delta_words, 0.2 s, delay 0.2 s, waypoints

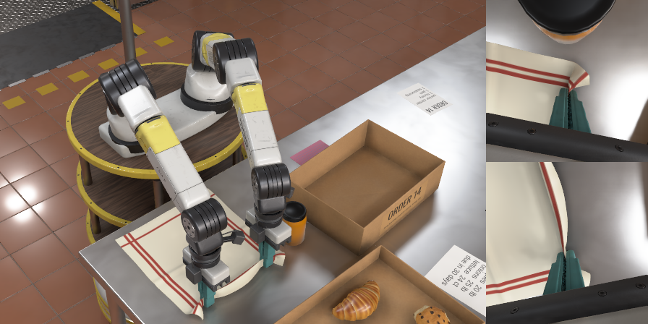R -64 1264 975, 0 100 0, 65 0 -76, 2. L 75 1264 1096, 0 100 0, 65 0 -76, 2. Camera 1281, 1 65 76, 100 -1 0

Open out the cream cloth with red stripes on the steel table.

R up 2 tipaway 0 open 40 L up 1 tipaway 0 open 40
